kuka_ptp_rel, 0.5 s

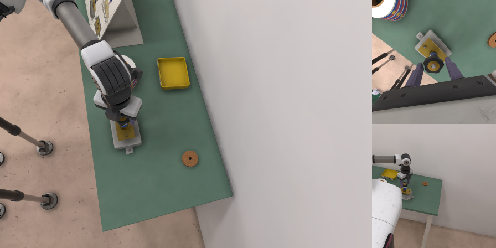R joints -45 108 83 114 70 89 -127, 663 -107 134, 0 0 -100, 85 -53 0, 55. Torso joints 556. Camera 683 -390 805, 22 31 -92, 96 -25 15

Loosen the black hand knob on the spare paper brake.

PTP_REL {A1 0.89, A2 -6.25, A3 -4.08, A4 0.14, A5 4.08, A6 6.01, A7 57.54}
SET_torso({t1 -1.0})
